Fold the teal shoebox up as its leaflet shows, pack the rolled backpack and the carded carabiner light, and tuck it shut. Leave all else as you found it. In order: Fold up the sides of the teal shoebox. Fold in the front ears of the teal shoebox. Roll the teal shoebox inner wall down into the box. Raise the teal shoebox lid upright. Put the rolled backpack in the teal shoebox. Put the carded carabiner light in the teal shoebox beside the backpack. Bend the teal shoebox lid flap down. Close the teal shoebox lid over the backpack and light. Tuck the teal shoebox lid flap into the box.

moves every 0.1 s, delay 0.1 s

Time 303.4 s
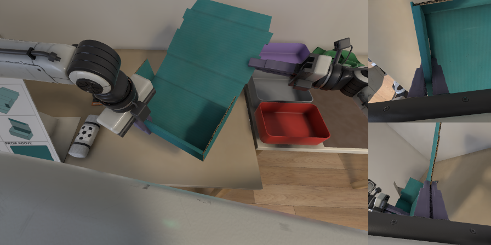C558 R550581357409510539530582548002e615576255 L477609315511598517551479583009e395537303 E512558

R491492492511498494500 L499504501498499501500
R490494492511498494500 L499505501498498502500
R489495492511497494500 L499506500
R488497491511497494500 L498507500499498501500
R486498490512497494500 L497508500498498501500
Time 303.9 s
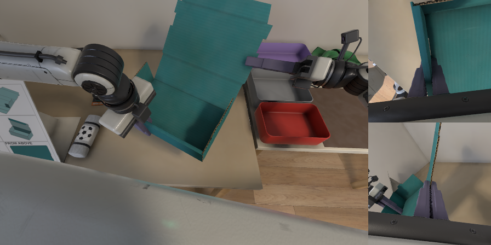C558 R546577353409513540538566565002e617575251 L476612315510598515550482585009e395538304 E512558

R486500490512497494500 L498508500498498502500
R487502490511497494500 L499509500498497501500
R486504491511497494500 L499510501498497501500
R485507491511497495500 L497510501498497501500
R485510492510497495500 L497511500498497501500e504500502
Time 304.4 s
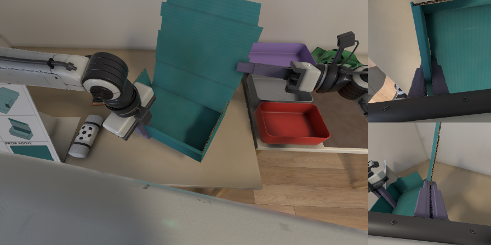C558 R539578348410516540543544579002e618577248 L474617314507599512547486587009e396541304 E512558

R486512493510496495500 L497512499498497501500e504500502
R486513494509496496500 L496512500497497501500e502505500
R486513494509497496500 L496513501497497501500e502506500
R487513494509497496500 L497512501498497501500
R488513494509497496500 L497511500498497501500
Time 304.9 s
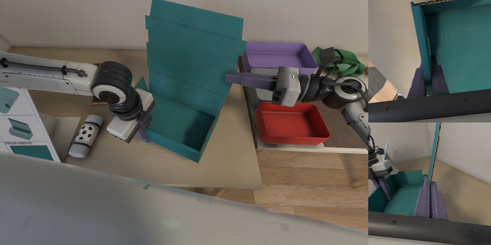C558 R531584344409517539542523588002e615581247 L472624314504600508543491590009e396542304 E512558

R489513494508497497500 L497511500498497501500
R490513494507497497500 L498511499498498501500
R491513495506497497500 L498511499498498501500
R491513495506497498500 L498511500498498501500
R492512496506498498500 L497510501498498501500
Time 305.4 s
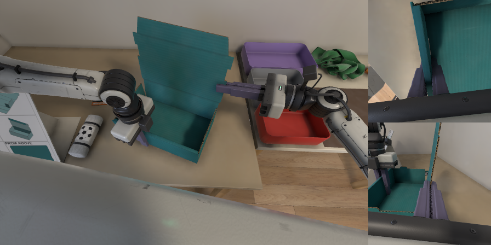C558 R526591341409517537538507592002e612585246 L470631314502600504539496592009e397545304 E512558

R493510496505498498500 L497508500498498500500
R493509496504498499500 L497507500498498500500
R495508497503498499500 L497506500499498500500
R497504498 L499504500
R499501499501499500500 L499501500499499500500
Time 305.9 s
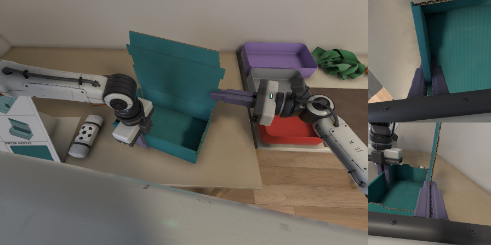C558 R523597340408517536536498593002e609588244 L469635314501600502536498593009e397547304 E512558

R500500499
hold
L500500500500499500490
R500501500 L501500501
L501501500
R500502499 L501501500
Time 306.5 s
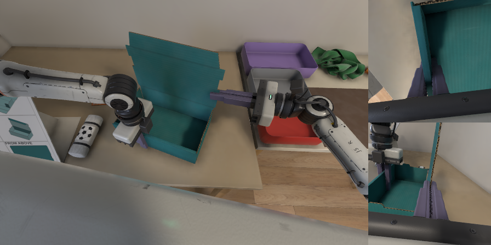C558 R522597340408517535536498593002e609589244 L469635314501600501536499593009e397547304 E512558

R500502499 L500501500500500500521
R500502499
hold
hold
hold
